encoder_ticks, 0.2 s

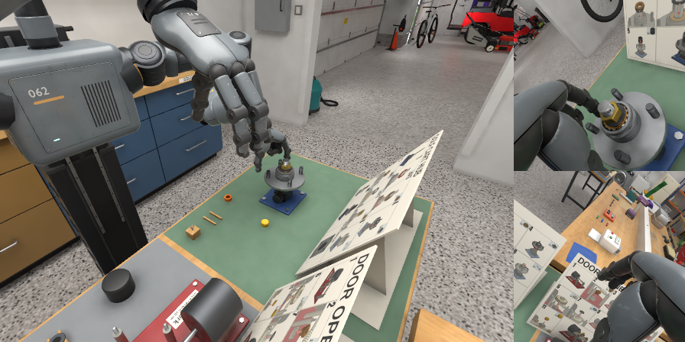R joints 99 39 -53 73 -114 95 -130, 608 22 406, 0 0 -100, 100 0 0, 96, tips 17 -13 122, 29 106 123, 6 107 125, -18 107 121. L joints 57 86 -69 136 55 -103 136, 473 324 135, 1 2 -100, -31 -95 -2, 50, tips 16 -1 123, 28 -91 125, 6 -44 75, -13 -40 66. Torso joints 683. Camera 843 -202 554, -52 64 -57, 78 63 0
3170,2488,1449,2875,753,3126,570,96,17,-13,122,29,106,123,6,107,125,-18,107,121,2691,3030,1258,3595,2678,875,3596,50,16,-1,123,28,-91,125,6,-44,75,-13,-40,66,683

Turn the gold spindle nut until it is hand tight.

3169,2492,1450,2880,754,3127,571,96,17,-13,122,29,106,124,6,107,125,-18,107,121,2697,3015,1260,3568,2673,878,3580,52,16,-2,123,28,-95,124,6,-44,75,-13,-40,66,683
